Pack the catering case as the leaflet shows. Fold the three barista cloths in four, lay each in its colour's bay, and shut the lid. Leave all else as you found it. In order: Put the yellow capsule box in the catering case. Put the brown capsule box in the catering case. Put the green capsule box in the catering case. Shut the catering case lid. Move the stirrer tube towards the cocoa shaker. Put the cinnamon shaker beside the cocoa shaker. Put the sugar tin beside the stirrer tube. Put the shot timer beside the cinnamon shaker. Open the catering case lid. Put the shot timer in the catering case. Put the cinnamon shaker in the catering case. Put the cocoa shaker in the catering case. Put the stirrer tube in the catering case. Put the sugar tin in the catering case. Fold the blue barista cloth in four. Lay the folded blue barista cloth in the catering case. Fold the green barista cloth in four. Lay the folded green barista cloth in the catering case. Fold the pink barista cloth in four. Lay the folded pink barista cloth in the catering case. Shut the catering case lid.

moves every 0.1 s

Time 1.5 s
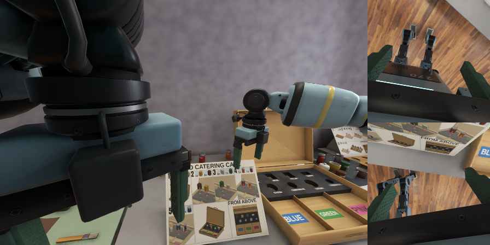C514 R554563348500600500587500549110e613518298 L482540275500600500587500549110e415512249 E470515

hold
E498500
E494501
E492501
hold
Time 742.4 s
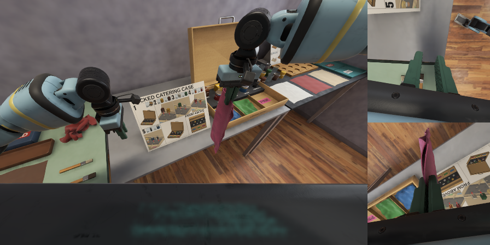C548 R538574337501600500400501491002e601515294 L440600321499600500526500403021e374561285 E500549

B514465512
B514464512
B515463512
B516462512
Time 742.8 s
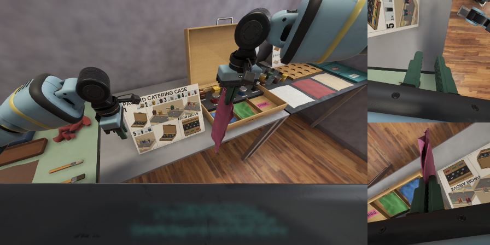C548 R538574337501600500400501491002e602515294 L440600321499600500526500403021e374561285 E500549

B516462512
B515462512
B515461512
B516460513
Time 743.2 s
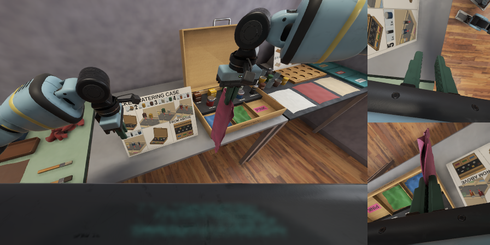C548 R538574337501600500400501491002e603515295 L440600321499600500526500403021e376561285 E500549

B516460513
B516460513
B516460513
B517460513
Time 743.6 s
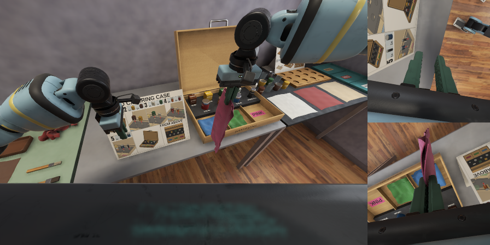C548 R538574337501600500400501491002e601515294 L440600321499600500526500403021e374561285 E500549

B517460513
B516460513
B516460513
B516460512
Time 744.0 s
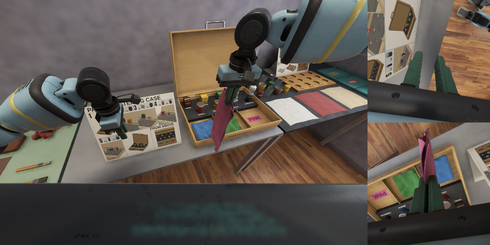C548 R538574337501600500400501491002e603515296 L440600321499600500526500403021e376561285 E500549

B516460512
B516460513
B516461513
B516462512
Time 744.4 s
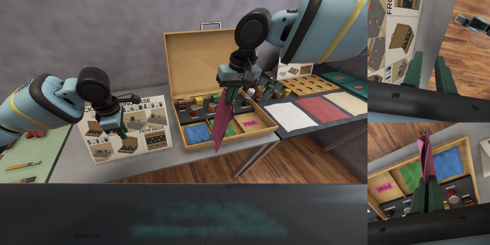C548 R538574337501600500400501491002e603515296 L440600321499600500526500403021e376561285 E500549

B515462512
B515462512
B515463512
B515464512
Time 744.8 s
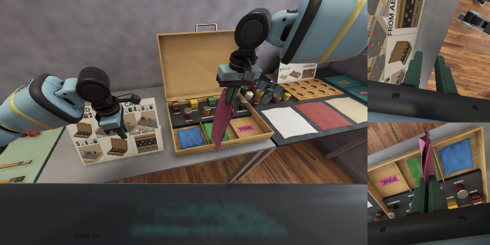C548 R538574337501600500400501491002e601515294 L440600321499600500526500403021e374561285 E500549

B514465511
B514466511
B513467511
B513468510
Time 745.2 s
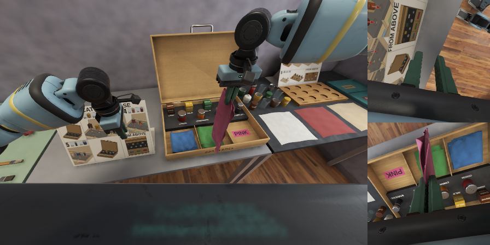C548 R538574337501600500400501491002e603515295 L440600321499600500526500403021e375561285 E500549

B512469510
B512470510
B512471509
B511472508
